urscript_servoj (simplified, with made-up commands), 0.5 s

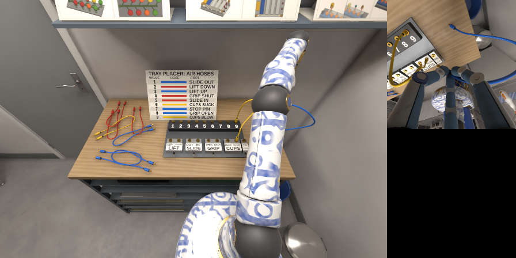R joints 7 53 -44 42 25 105 113, 557 -221 260, -24 0 -97, -83 -52 21, 8, tips 0 -14 149, 9 3 148, -11 4 148. Torso joints 593. Base. Head 0 50. Camera 17 151 733, 64 0 -77, 0 -100 0
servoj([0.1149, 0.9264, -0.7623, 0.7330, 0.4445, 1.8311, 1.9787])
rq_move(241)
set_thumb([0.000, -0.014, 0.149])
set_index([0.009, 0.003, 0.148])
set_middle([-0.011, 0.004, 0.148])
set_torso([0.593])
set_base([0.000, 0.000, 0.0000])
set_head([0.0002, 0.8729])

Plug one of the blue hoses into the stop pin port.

servoj([-0.0680, 0.6467, -0.8015, 1.4390, 0.5217, 1.2635, 1.9520])
rq_move(255)
set_thumb([0.000, -0.012, 0.148])
set_index([0.002, 0.006, 0.146])
set_middle([-0.003, -0.004, 0.143])
